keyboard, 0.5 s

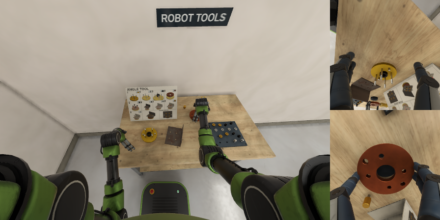R 276 791 570, 0 100 0, -37 0 -93, 111, tips 0 -63 145, 12 66 147, -12 65 146. L -261 749 318, 22 97 13, -50 0 86, 126, tips 0 75 145, 12 -74 147, -12 -74 147. Base. Head 0 52. Camera 846, 0 79 62, 100 0 0

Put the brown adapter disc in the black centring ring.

R> a1 r4 s1 x15
